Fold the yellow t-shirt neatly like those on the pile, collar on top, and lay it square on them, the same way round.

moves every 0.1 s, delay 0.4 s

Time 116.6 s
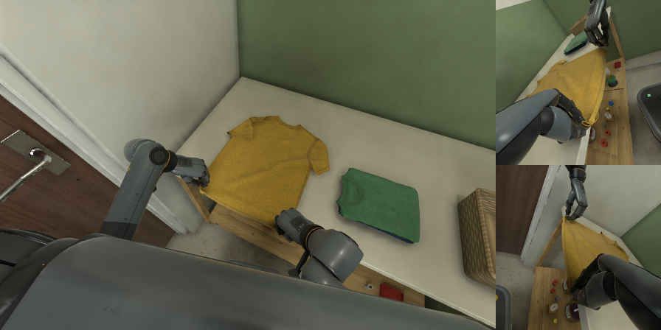C557 R529647284497600503449496586000t516545623i524552625m506551624r487551621e595603194 L460649327501600500403501475000t517457624i525440624m506445627r487449621e420615239 E511557

Rt503509496i500495497m500499498r500504501
Rt501492500i501510501m500507500r499508500
Rt502482501i502516500m500517500r498518500
Rt501477501m500515500r499514500
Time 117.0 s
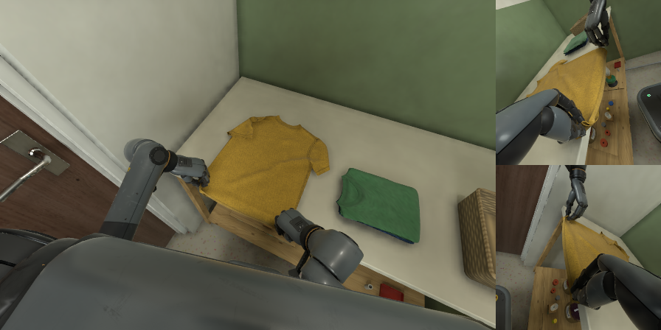C557 R528647283497600503449496586000t516545623i524552625m506551625r487551621e595603194 L460649327501600500403501475000t517457624i525440624m506445627r487449621e420615239 E511557

Rt500481501i501513500m500512500r499509500
Rm500507500r499506500
Rm500505500
Rt500499500
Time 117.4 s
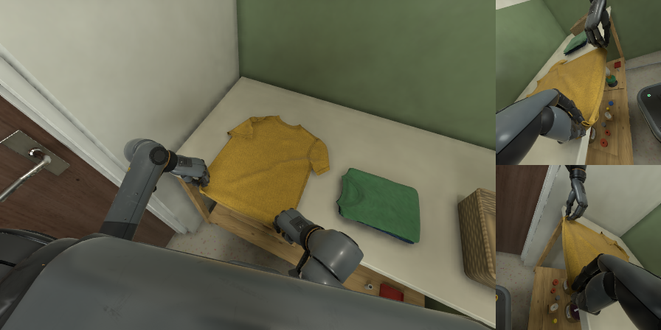C557 R528647283497600503449496586010t517536623i525562625m506562625r486563621e595602194 L460649327501600500403501475000t517457624i525440624m506445627r487449621e420615239 E511557

hold
hold
hold
hold
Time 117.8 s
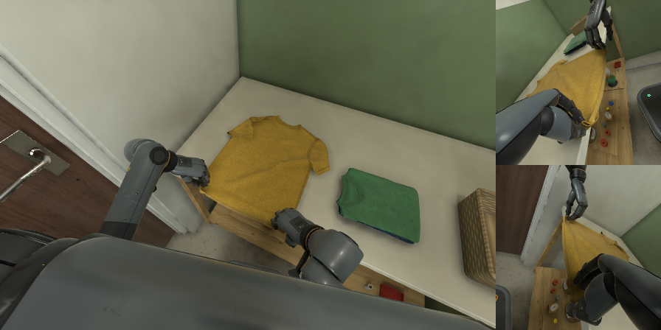C557 R528647283497600503449496586033t517522624i526572625m506571625r485571621e595602194 L460649327501600500403501475000t517457624i525440624m506445627r487449621e420615239 E511557

hold
Re506499505
Re521494516
Re532489526
Re535485531
Re532483533
Re528483533
Re525482533
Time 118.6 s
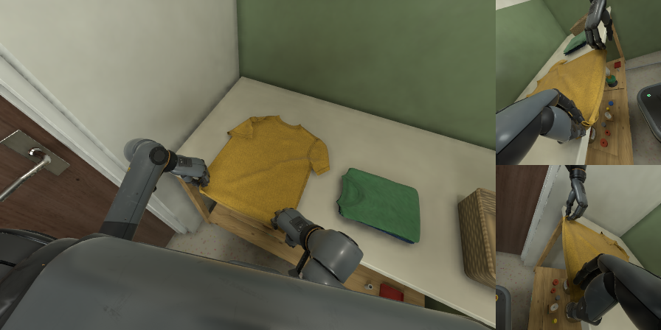C557 R528647283497600503449496586034t517522624i526572625m506572624r485572621e599601197 L460649327501600500403501475000t517457624i525440624m506445627r487449621e420615239 E511557

Re522481533
Re519481533
Re516481532
Re513481531
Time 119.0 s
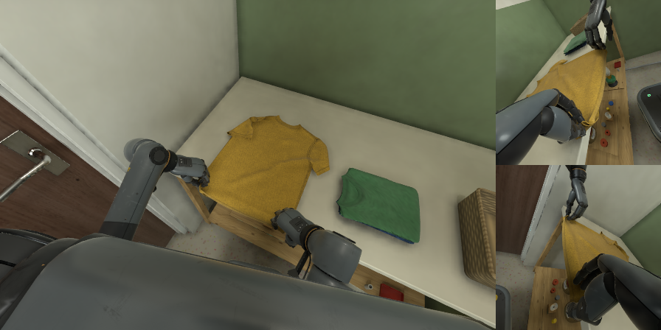C557 R528647283497600503449496586034t517522624i526572625m506572624r485572621e612595211 L460649327501600500403501475000t517457624i525440624m506445627r487449621e420615239 E511557

Re511481531
Re509481530
Re506481530
Re504481529
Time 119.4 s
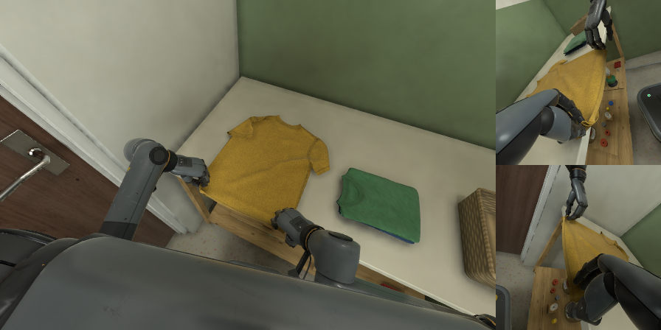C557 R528647283497600503449496586034t517522624i526572625m506572624r485572621e621586225 L460649327501600500403501475000t517457624i525440624m506445627r487449621e420615239 E511557

Re503481529
Re501481529
Re500481529
Re498481529
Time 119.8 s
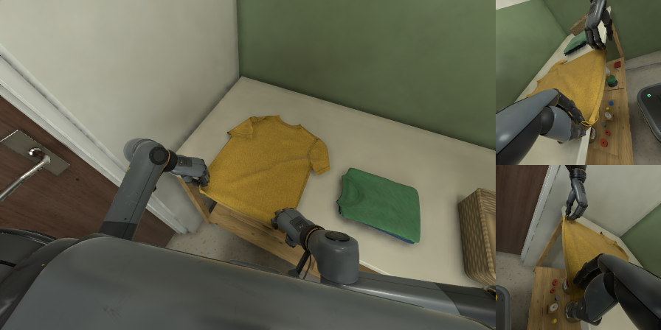C557 R528647283497600503449496586034t517522624i526572625m506572624r485572621e625578238 L460649327501600500403501475000t517457624i525440624m506445627r487449621e420615239 E511557

Re496481529
Re494480529
Re492479530
Re490478531
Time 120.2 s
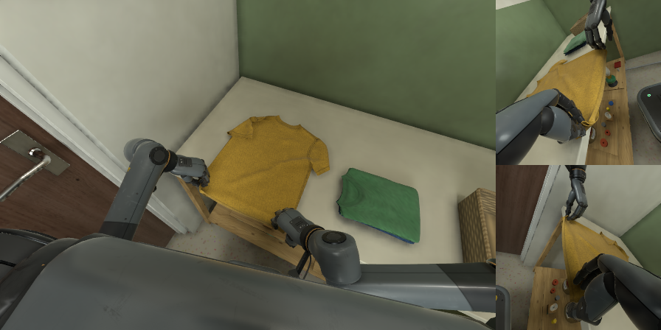C557 R528647283497600503449496586034t517522624i526572625m506572624r485572621e625570251 L460649327501600500403501475000t517457624i525440624m506445627r487449621e420615239 E511557

Re487479530
R500499500e486477530
R501491501e488474523
R502482502e488463522
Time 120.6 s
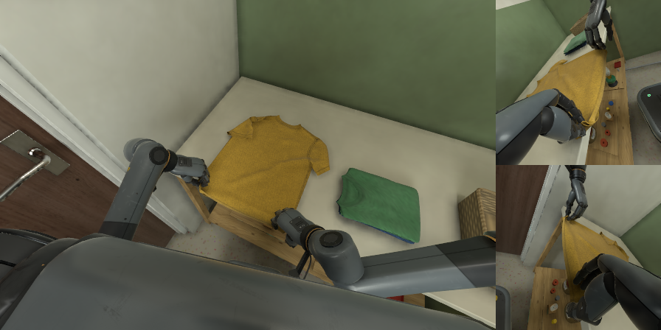C557 R528647283497600503449496586034t517522624i526572625m506572624r485572621e622561263 L460649327501600500403501475000t517457624i525440624m506445627r487449621e420615239 E511557

R502483503e480458526
R502492502e483472519
hold
hold
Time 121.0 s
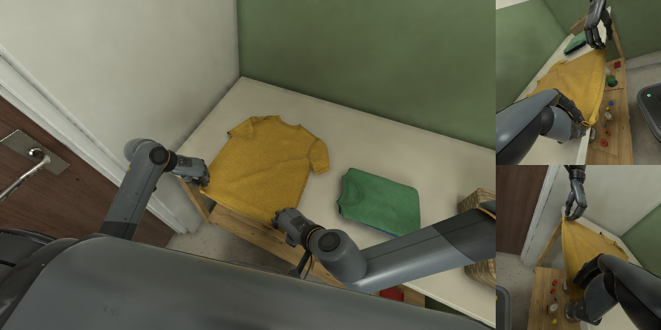C557 R529645284497600503449496586034t517522624i526572625m506572624r485572621e617551275 L460649327501600500403501475000t517457624i525440624m506445627r487449621e420615238 E511557

hold
hold
hold
R497496514e504499496
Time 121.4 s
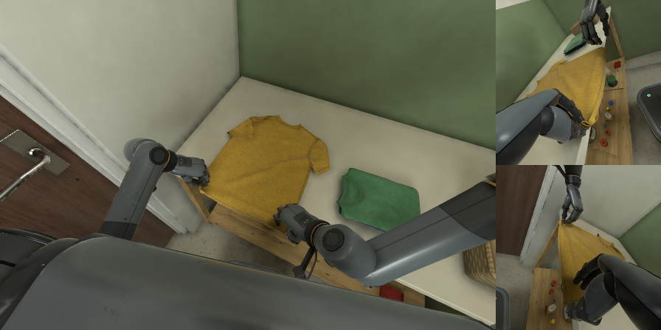C557 R530641284497600503449496586034t517522624i526572625m506572624r485572621e612539282 L460649327501600500403501475000t517457624i525440624m506445627r487449621e421615239 E511557

R496492529500501500500e507499492 Le503500499
R497491534500502500500e507500491
R497490533500502500500e506500493
R496490533
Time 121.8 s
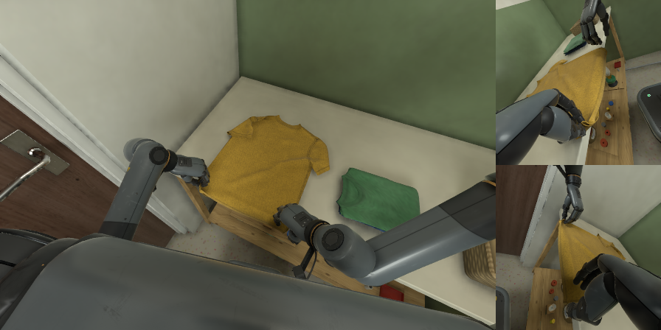C557 R530641284497600503449496586034t517522624i526572625m506572624r485572621e611539282 L460649327501600500403501475000t517457624i525440624m506445627r487449621e420615239 E511557

R496491533500501500500
R493493535500502500500
R491495539
R489495541501502500500e482492517
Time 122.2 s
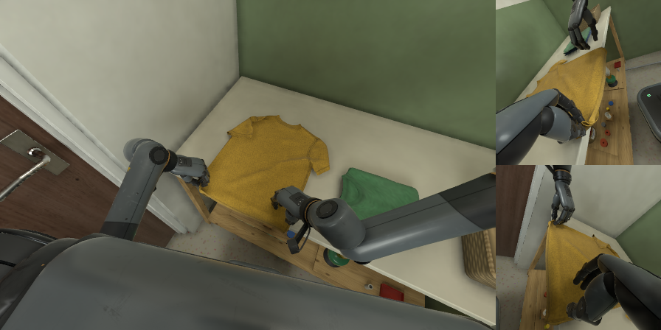C557 R528637298497600502451497587034t517522624i526572625m506572624r485572621e614539279 L460649327501600500403501475000t517457624i525440624m506445627r487449621e421616239 E511557

R489495541
R488496541500502500500
R488496541500502500500e478494517
R488497541
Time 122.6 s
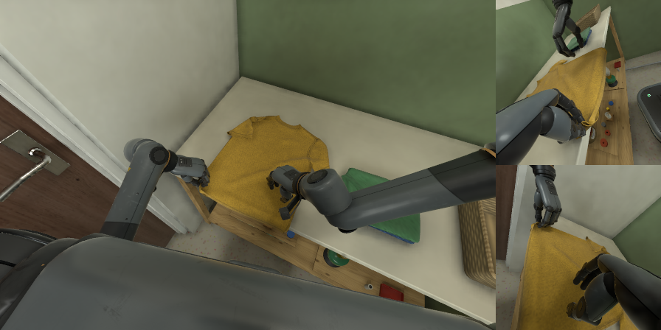C557 R525634313498600502453497588034t517522624i526572625m506572624r485572621e609535284 L460649327501600500403501475000t517457624i525440624m506445627r487449621e421616239 E511557

R489498541501502500500
R489501539e478501514
R490504537
R490506537
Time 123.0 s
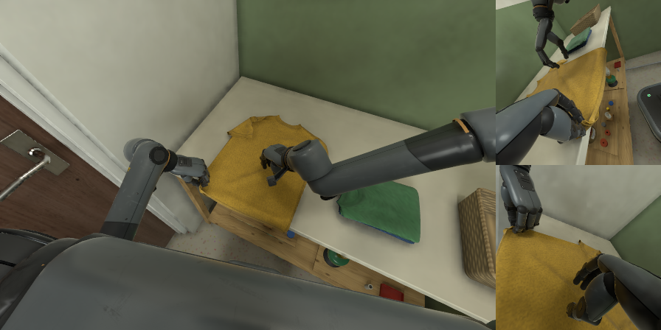C557 R519633332498600502455498590034t517522624i526572625m506572624r485572621e600532291 L460649327501600500403501475000t517457624i525440624m506445627r487449621e421616239 E511557

R489506537
R489506536e472506512
R489506536
R489506536
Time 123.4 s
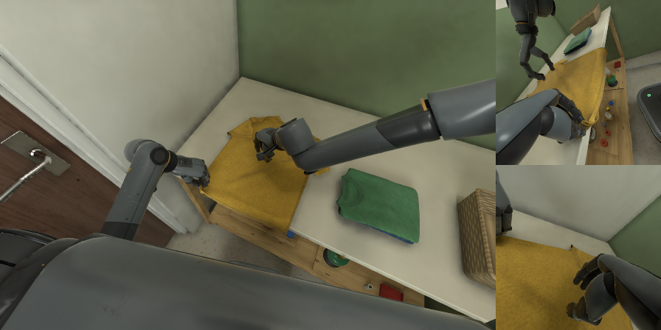C557 R514634349498600502457497590034t517522624i526572625m506572624r485572621e590533297 L460649327501600500403501475000t517457624i525440624m506445627r487449621e421616238 E511557

R489505535
R490506535
R491505534e468512505
R494503521
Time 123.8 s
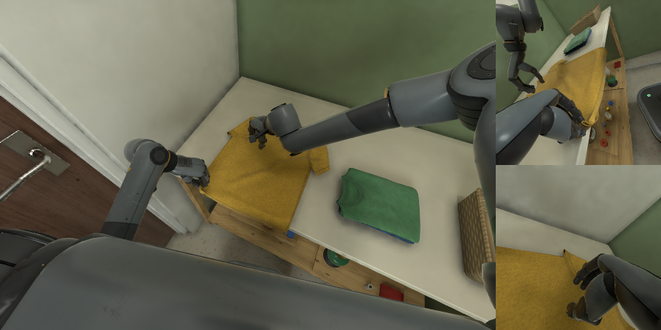C557 R509636365498600502457497590034t517522624i526572625m506572624r485572621e578535303 L460649327501600500403501475000t517457624i525440624m506445627r487449621e421616238 E511557

hold
hold
hold
hold
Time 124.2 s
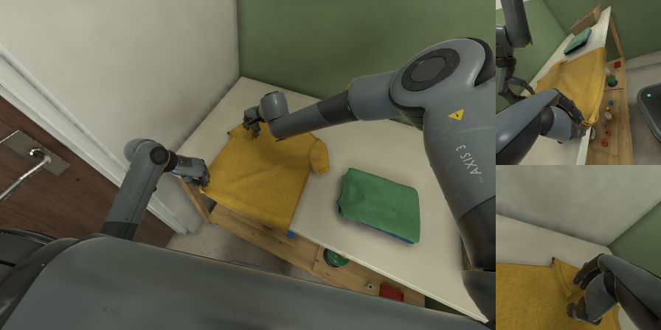C557 R504639380498600502457497590034t517522624i526572625m506572624r485572621e563539306 L460649327501600500403501475000t517457624i525440624m506445627r487449621e421616238 E511557

hold
Re505505500
R500500500e514513499
Re519520498 Le500500500
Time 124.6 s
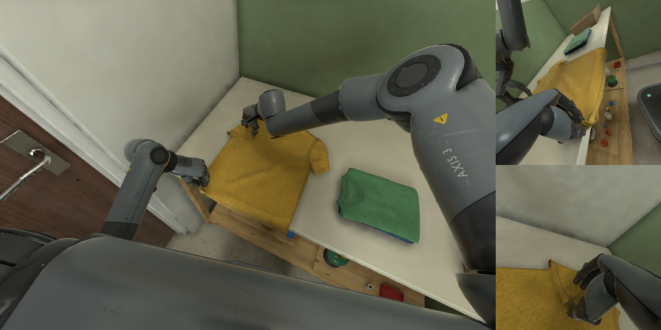C557 R504639382498600502457497590034t517522624i526572625m506572624r485572621e561540306 L460649327501600500403501475000t517457624i525440624m506445627r487449621e421616239 E511557

Re520525497
Re518527495
Re515528494
Re513530493
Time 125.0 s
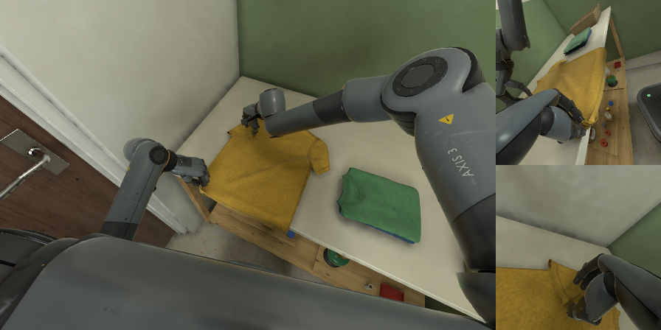C557 R504638382498600503457497590034t517522624i526572625m506572624r485572621e564542306 L460649327501600500403501475000t517457624i525440624m506445627r487449621e421616239 E511557

Re511532492
Re508531491
Re504532490
Re500533489
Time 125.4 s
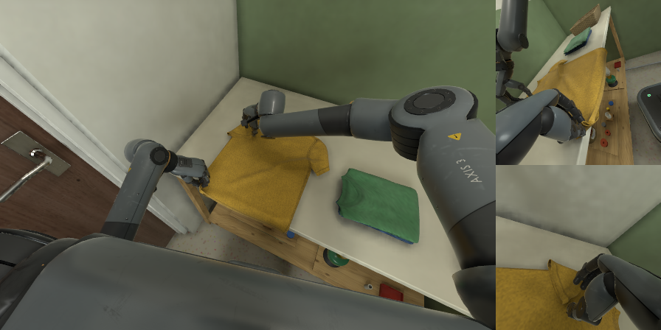C557 R504640382498600502457497590034t517522624i526572625m506572624r485572621e572555304 L460650327501600500403501475000t517457624i525440624m506445627r487449621e421616238 E511557

Re497530489
hold
R500500500e499507497
hold
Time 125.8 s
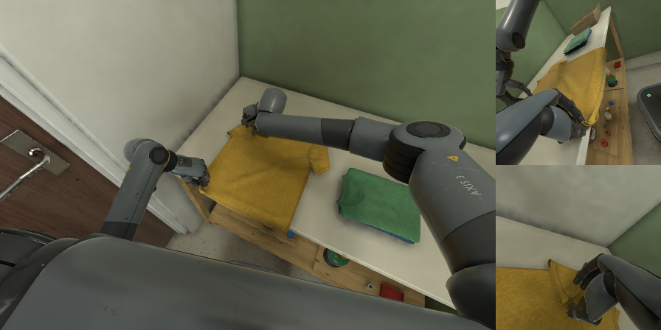C557 R504639382498600502457497590034t517522624i526572625m506572624r485572621e575568300 L460649327501600500403501475000t517457624i525440624m506445627r487449621e421616238 E511557

hold
hold
R499506501500496500500
R499512502500493500500
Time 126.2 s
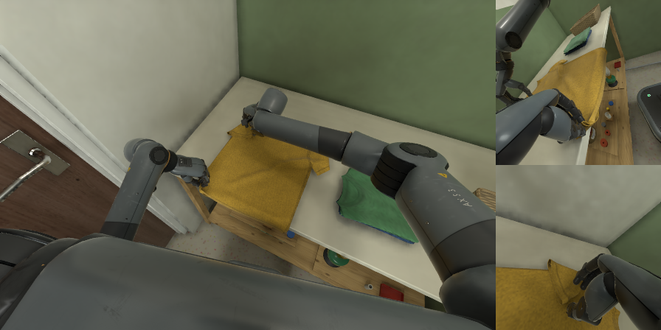C557 R504639382498600503457497590034t517522624i526572625m506572624r485572621e575576297 L460649327501600500403501475000t517457624i525440624m506445627r487449621e421616239 E511557

R499514502500493500500
R499513501500493500500
R499513501500492500500
R500512502500493500500
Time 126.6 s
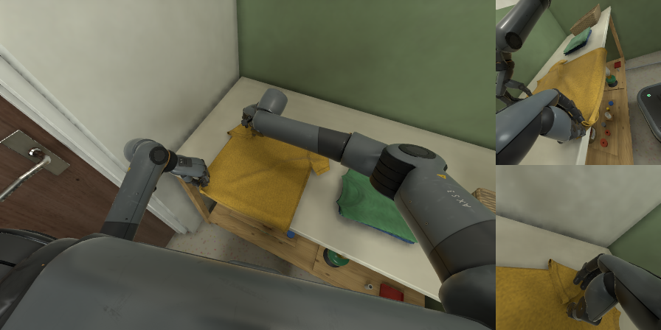C557 R504640382498600502455497589034t517522624i526572625m506572624r485572621e574576297 L460649327501600500403501475000t517457624i525440624m506445627r487449621e421616239 E511557

R499507502500496501500
hold
hold
hold
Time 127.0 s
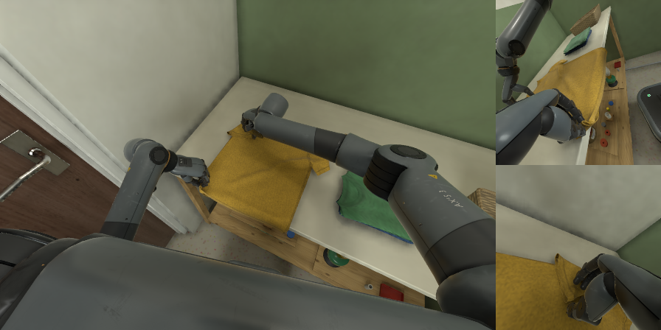C557 R504646383498600502445497583034t517522624i526572625m506572624r485572621e571577297 L460649327501600500403501475000t517457624i525440624m506445627r487449621e421616239 E511557

Rt500506500i499494500m500495500r500495500
hold
Ri499494500r500495500
Rt500504500i499493499m500495500r500495500
Rt500503500i499493499r500495500
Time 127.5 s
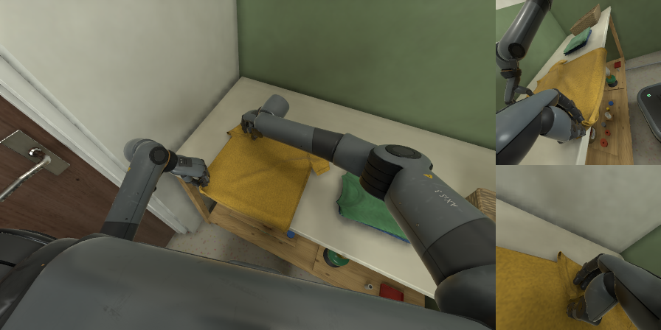C557 R504648384497600502442497581034t517522624i526572625m506572624r485572621e570578297 L460649327501600500403501475000t517457624i525440624m506445627r487449621e421616239 E511557

Rt500503500m500495500r500495500
Rt500504500i500495500m500495500r500495500
Rt500504500i500496500m500495500r500495500
Rt500504500i500496500m500495500r500495500
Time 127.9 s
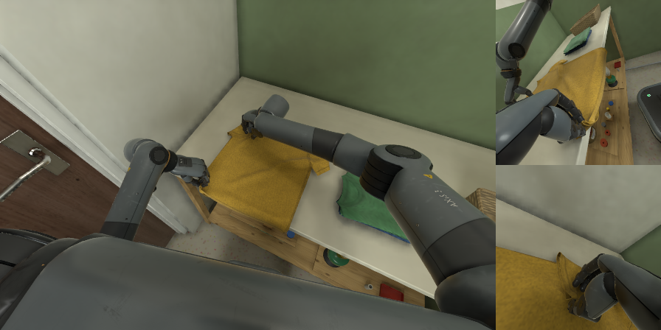C557 R504648383497600502442497581022t517528624i525565625m506567624r486566621e570578297 L460649327501600500403501475000t517457624i525440624m506445627r487449621e421616239 E511557

Rt500505500i500495500m500495500r500495500
Rt500505500i500495500m500495500r500495500
Rt500505500i500495500m500495500r500495500
Rt500505500i499494500m500495500r500495500
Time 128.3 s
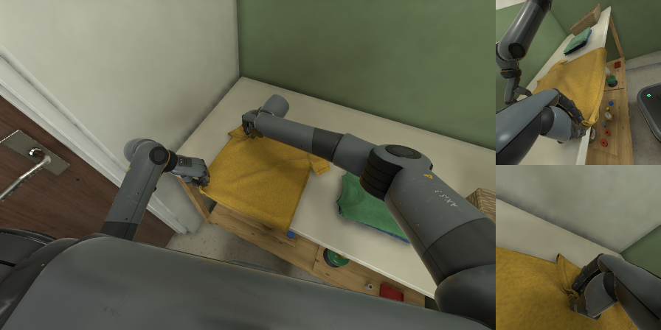C557 R504648383497600502442497581012t517531624i525559625m506561624r486560621e570578297 L460649327501600500403501475000t517457624i525440624m506445627r487449621e421616239 E511557

Rt500506500i499494499m500495500r500494500
Rt500506500m500495500r500495500
R501500499t500508499m500494499
R502493499t501513496i499492497m500496498
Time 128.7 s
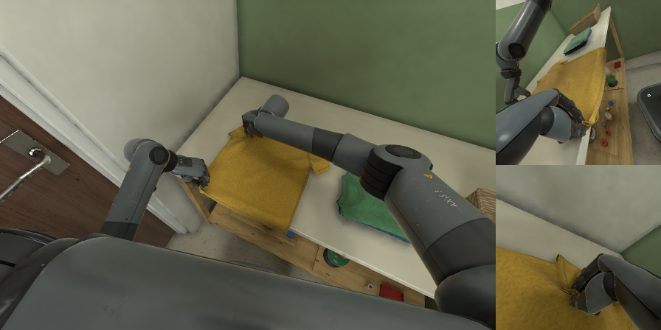C557 R504648383497600502442497581002t517536624i524554625m506555625r487554621e570578297 L460649327501600500403501475000t517457624i525440624m506445627r487449621e421616239 E511557

R504485498t503524490i499485494m500493496
R504479498t505534484i498479490m500490494
R505480498t505533485i498480491
R503487498
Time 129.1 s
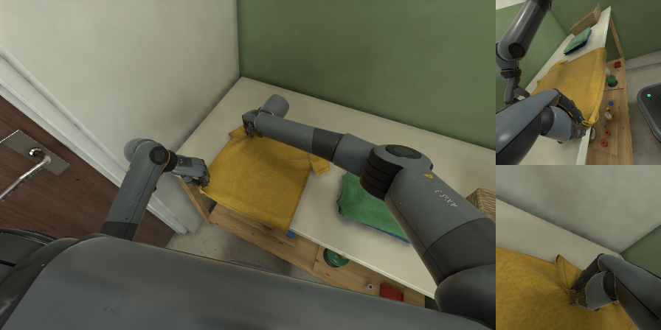C557 R504648383497600502442497581000t516537625i524552625m506551625r487548621e570577297 L460649327501600500403501475000t517457624i525440624m506445627r487449621e421616239 E511557

hold
hold
hold
hold
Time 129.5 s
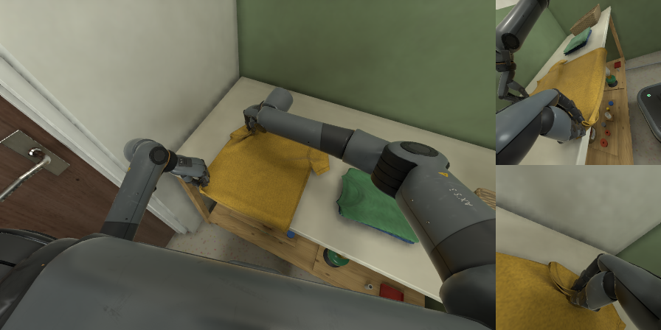C557 R505640383497600502442496581000t515540624i524551625m506550625r487548621e575575297 L460649327501600500403501475000t517457624i525440624m506445627r487449621e421616239 E511557

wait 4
R498505501
R497511502
R496514502
R496513502
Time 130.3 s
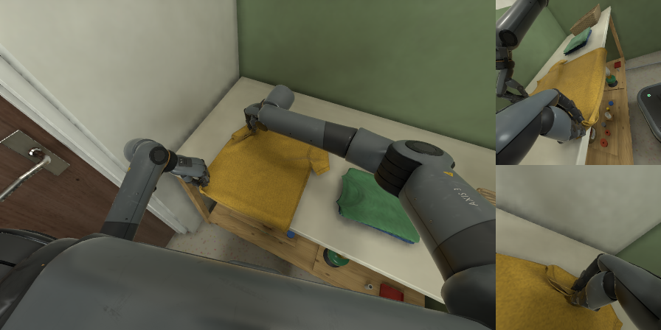C557 R506639382497600502442497581000t515540624i524551625m506551625r487548621e576574297 L460649327501600500403501475000t517457624i525440624m506445627r487449621e421616239 E511557

R498508501
hold
R500500499
hold
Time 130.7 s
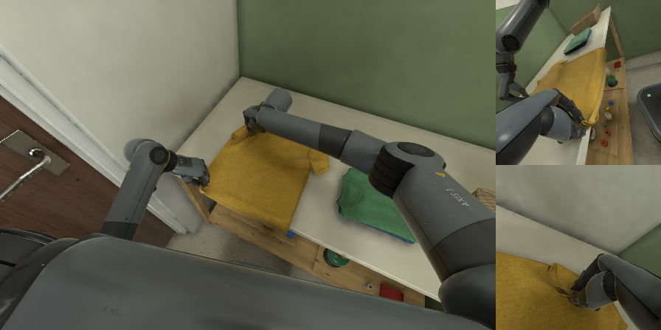C557 R505643383497600502442497581000t515540624i524551625m506551625r487548621e573576297 L460649327501600500403501475000t517457624i525440624m506445627r487449621e421616239 E511557

R500500500
hold
hold
Rt505526488i499484493m500494496r500502500
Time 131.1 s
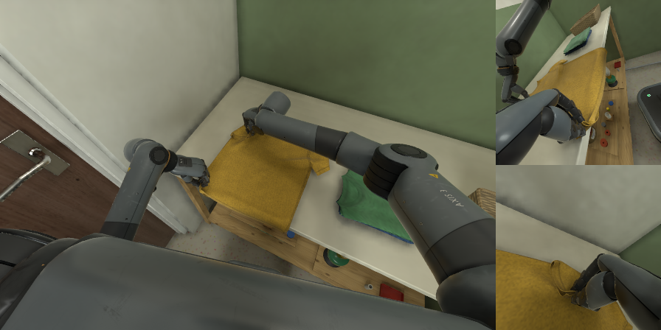C557 R504645383497600502442497581000t515540624i524551625m506551625r487548621e572577297 L460649327501600500403501475000t517457624i525440624m506445627r487449621e421616239 E511557

Rt503508496i500500499m500506499r499510501
Rt501487500i501514501m500516500r498520500
Rt501481500i502518500m500521501r498521500
Rt501478500i502518499m500517500
Rt500488500m500509500r499508500
Rt500497499
